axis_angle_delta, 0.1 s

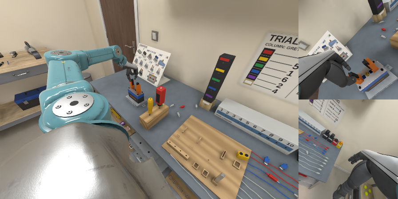R 369 -449 405, 0 0 -100, 100 0 0, 96, tips 15 -12 123, 21 106 124, 4 106 125. L 327 738 179, -3 3 -100, -97 -23 2, 14, tips 16 -27 125, 15 -67 125, 7 -44 70. Base. Head 61 40. Camera 87 74 583, 37 67 -65, 87 -49 0

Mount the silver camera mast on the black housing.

right thumb: 0.0 0.0 0.0
left position: 0.0 0.0 1.5; gripper: 1.4; thumb: 0.0 0.0 0.0; index: 0.0 0.0 0.0; middle: 0.0 0.0 0.1
